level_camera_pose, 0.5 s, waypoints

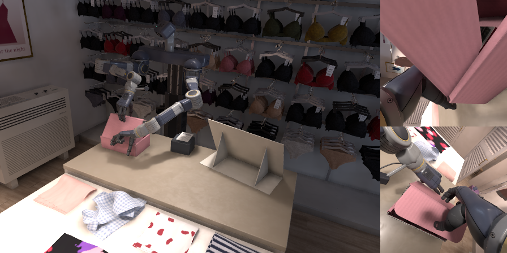R -331 634 1468, 1 100 3, -36 3 -93, 65, tips 15 7 125, 24 87 125, 6 87 125, -10 40 67, -21 39 59. L -338 763 1318, -43 84 -32, 83 23 -51, 96, tips 16 10 123, 24 -105 124, 7 -106 125, -10 -40 66, -21 -39 60. Base. Camera 820, 3 41 91, 100 -7 0
R417658617501600503464503407065t500500500i500500500m500500500r500500500l500500500 L416691579457584468583523449096t500500500i500500500m500500500r500500500l500500500 B500500500

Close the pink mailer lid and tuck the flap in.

R418668621487594469466466412051t500509500i500495500m500495500r500500497l500501498 Lt499501499i500501500
